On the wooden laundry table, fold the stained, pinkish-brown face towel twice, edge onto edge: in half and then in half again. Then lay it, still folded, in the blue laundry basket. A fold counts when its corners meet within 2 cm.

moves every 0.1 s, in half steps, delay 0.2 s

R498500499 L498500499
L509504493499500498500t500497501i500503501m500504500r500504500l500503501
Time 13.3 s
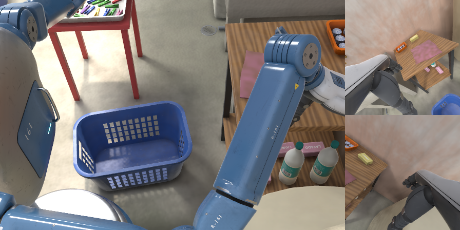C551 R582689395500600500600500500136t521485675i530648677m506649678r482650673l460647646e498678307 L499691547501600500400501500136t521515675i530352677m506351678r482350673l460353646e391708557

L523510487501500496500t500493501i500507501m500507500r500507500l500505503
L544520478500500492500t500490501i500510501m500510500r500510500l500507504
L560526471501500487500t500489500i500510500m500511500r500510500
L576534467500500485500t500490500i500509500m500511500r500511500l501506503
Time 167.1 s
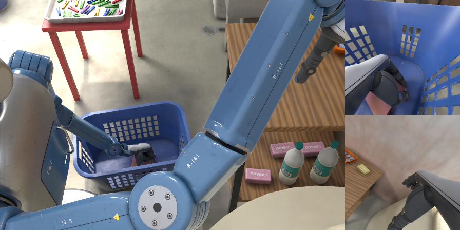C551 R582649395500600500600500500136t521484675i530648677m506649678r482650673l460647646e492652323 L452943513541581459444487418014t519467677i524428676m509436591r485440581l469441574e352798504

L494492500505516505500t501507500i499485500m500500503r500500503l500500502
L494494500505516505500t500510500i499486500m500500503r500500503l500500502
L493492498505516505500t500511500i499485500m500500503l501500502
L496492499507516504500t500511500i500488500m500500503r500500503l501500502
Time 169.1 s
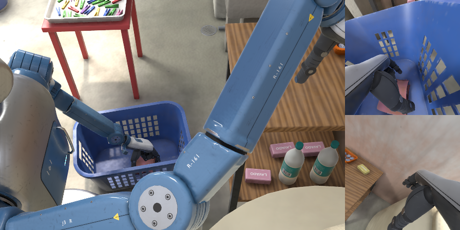C551 R582649395500600500600500500136t521484675i530648677m506649678r482650673l460647646e492652323 L445937512506594466410490457075t521499677i521369678m509438605r486443594l470445584e351789518

L496500499508516500500
L495500497508516500500
L497502497506516500500
L497502497507516502500
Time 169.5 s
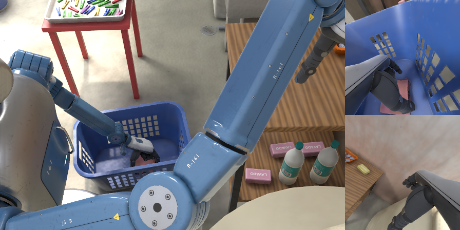C551 R582649395500600500600500500136t521484675i530648677m506649678r482650673l460647646e492652323 L444938512501596471406492468075t521499677i521369678m509438605r486443594l470445584e352788520

L498502499507516502500
L497502497507514502500
L498500499508514500500
L495502495507516502500
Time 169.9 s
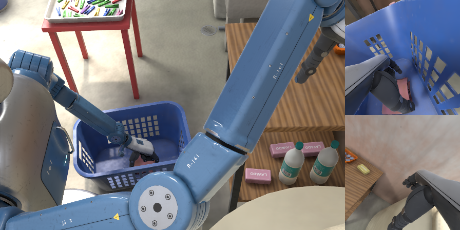C551 R582649395500600500600500500136t521484675i530648677m506649678r482650673l460647646e492652323 L443938511497597476403492478075t521499677i521369678m509438605r486443594l470445584e354787523

L495502497507516502500
L499500498507516502500
L495502495507514502500
L498500499504510501500
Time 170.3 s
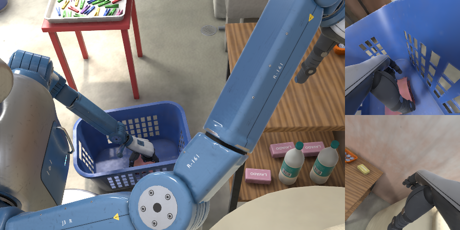C551 R582649395500600500600500500136t521484675i530648677m506649678r482650673l460647646e492652323 L442939511494598482401491488075t521499677i521368678m509438605r486443594l470445584e356786524

L498500499502504499500
hold
hold
L498508501500502500500
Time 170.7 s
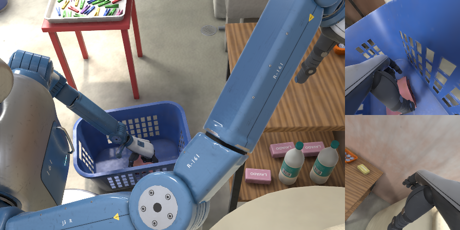C551 R582649395500600500600500500136t521484675i530648677m506649678r482650673l460647646e492652323 L442939511492599485401491494075t521499677i521368678m509438605r486443594l470445584e356785525

L494514502500504500500
L494514502501506498500
L494512500501508496500
L491512498501506496500
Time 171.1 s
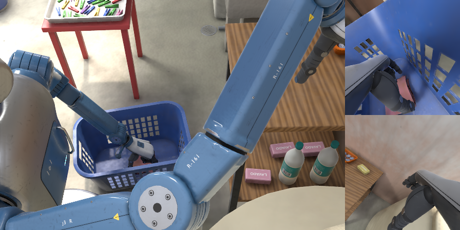C551 R582649395500600500600500500136t521484675i530648677m506649678r482650673l460647646e492652323 L441940511492599486400491495075t521499677i521368678m509438605r486443594l470445584e359785526

L494512500499504496500
L489514497499502496500
L492512500500500494500
L487512497501500496500
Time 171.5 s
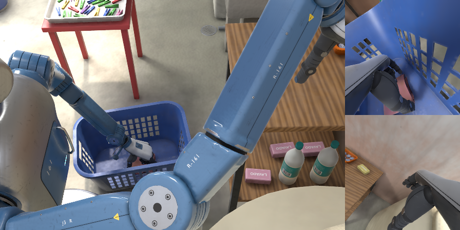C551 R582649395500600500600500500136t521484675i530648677m506649678r482650673l460647646e492652323 L439943511495599486400494499075t521499677i521368678m509438605r486443594l470445584e363785527

L489512499501500496500
L492512500500500494500
L492512500
L494510500501500496500
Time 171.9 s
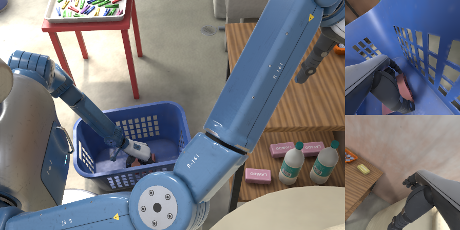C551 R582649395500600500600500500136t521484675i530648677m506649678r482650673l460647646e492652323 L438945511498599486400498499075t521499677i521368678m509438605r486443594l470445584e363786526

L496508499e510504497
L495506497499500498500e510502499
L500502500e506500500
Le502502499
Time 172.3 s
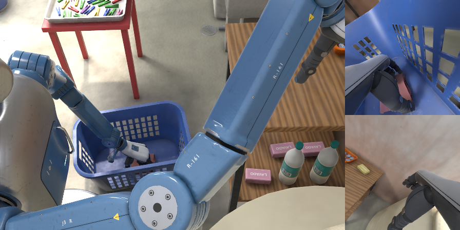C551 R582649395500600500600500500136t521484675i530648677m506649678r482650673l460647646e492652323 L437947511501599486400501499075t521499677i521368678m509438605r486443594l470445584e364787525

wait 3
L500502500i500501500
L500504500
L500506500
L500506500
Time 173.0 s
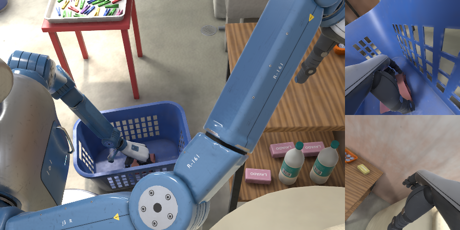C551 R582649395500600500600500500136t521484675i530648677m506649678r482650673l460647646e492652323 L437947511501599486400501499075t521499677i521368678m509438605r486443594l470445584e365787525

hold
hold
hold
L499504498500502500500
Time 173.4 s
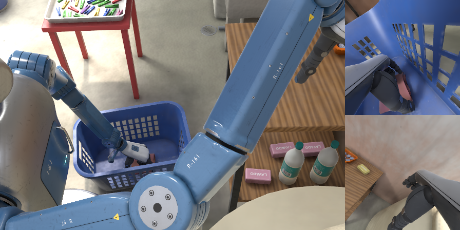C551 R582649395500600500600500500136t521484675i530648677m506649678r482650673l460647646e492652323 L437948511502599486400502499075t521499677i521369678m509438605r486443594l470445584e366788525

hold
L499502498501504502500i500500501
L499502496501504502500
hold
L499504498500502500500t500498500i500502500
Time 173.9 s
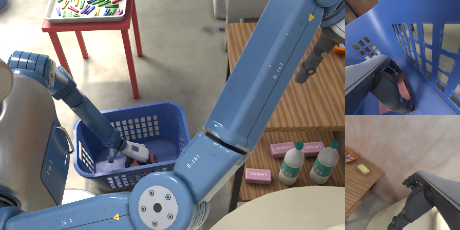C551 R582649395500600500600500500136t521484675i530648677m506649678r482650673l460647646e492652323 L437948511502599486400502501075t521499677i521368678m509438605r486443594l470445584e367788525

L499504498t501493501i501507501m500500498r500500498l500499498
L499504498501502502500t501487501i501512501m500500495r500500496l501500496
Lt501488501i501512501r500500496l501499496
Lt500494500i500508500m500500495r500500496l501499496
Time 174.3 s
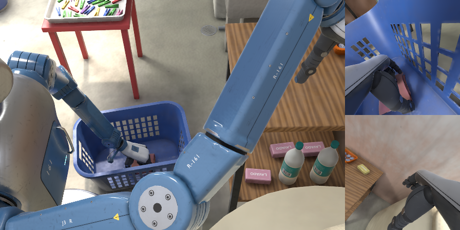C551 R582649395500600500600500500136t521484675i530648677m506649678r482650673l460647646e492652323 L437948510502599486400502502073t521497677i521369678m509438605r486443593l470445584e367788525

Li500503500m500500496r500500496l501499496
Lm500500496r500499496
Lt500501499m500500496r500499496l500499497
L500500500500500500500t500502499i500500499m500499497r500498498
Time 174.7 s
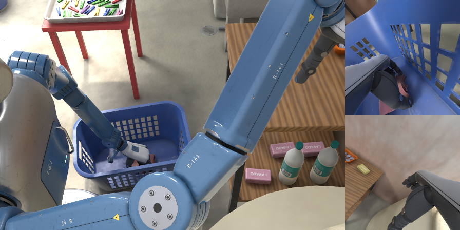C551 R582649395500600500600500500136t521484675i530648677m506649678r482650673l460647646e492652323 L437948510502599486400502503059t522487677i521377679m509438598r486443588l470444579e367788525

L500494500m500500501r500499500l500500501
L498486501501500502500t499500500i500501500m500500504r500500503l500501503
L499472502t500498500i500502500m500501505r500501504l501501504
L501462502m500500504r500501504l501501503
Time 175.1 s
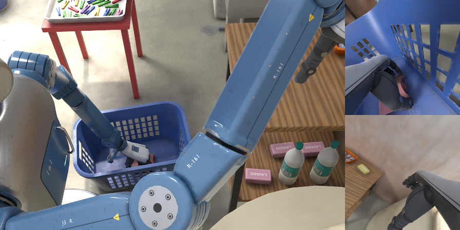C551 R582649395500600500600500500136t521484675i530648677m506649678r482650673l460647646e492652323 L437948510502599486400502503061t522489676i522376678m509437595r486441585l470443576e367787525

L501458502t500499500m500500503r500500503l501500503
L501462498t500503500i500498500m500500506r500501504l500501504
L500474500t500506500i500494500r500500503l500500503
Lt500510500i500491500r500500503l500500503
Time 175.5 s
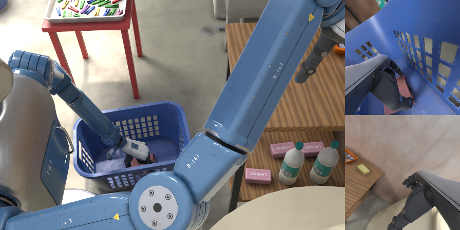C551 R582649395500600500600500500136t521484675i530648677m506649678r482650673l460647646e492652323 L437941510501599486400501503058t522488677i522379678m509438600r486442589l470444581e361783529

Lt500508500i500492500
hold
Lt500502500
L496498501501500504500
